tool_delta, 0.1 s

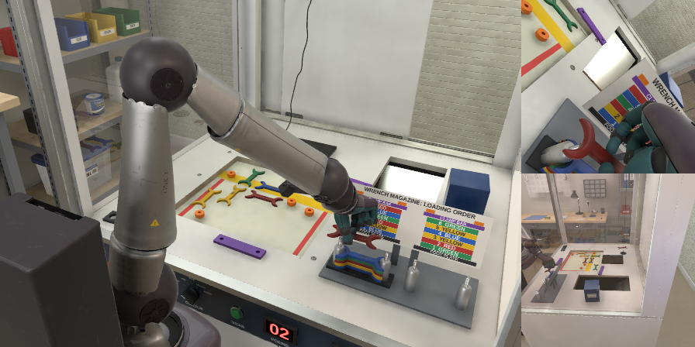R 207 597 785, 23 97 -6, 46 -6 89, 4, tips 17 33 106, 18 58 108, 7 45 63, -10 43 56, -22 42 51. Base. Camera 693, 0 49 87, 100 -1 0

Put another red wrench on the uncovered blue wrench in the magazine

R480499510500500500496t500505497i501494497m500500500r500499500l500500500
